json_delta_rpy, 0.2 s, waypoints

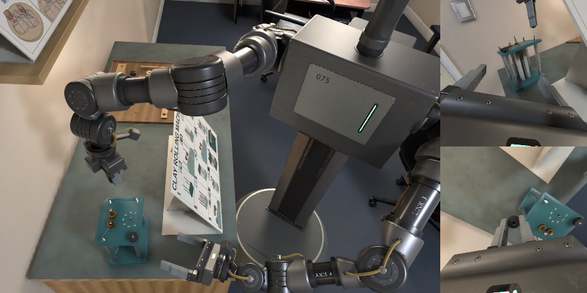R 562 -426 207, 0 -1 -100, 16 99 -1, 24. L 600 -182 121, 29 -96 0, -83 -25 -50, 110. Base. Camera 808 41 920, -56 -31 -77, -56 83 7

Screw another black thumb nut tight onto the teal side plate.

{"right": {"position": {"x": 26.6, "y": 14.1, "z": -0.2}, "rotation": {"roll": 0.4, "pitch": -0.3, "yaw": 7.0}, "grip": 0.00}, "left": {"position": {"x": -0.1, "y": 0.1, "z": 0.0}}}
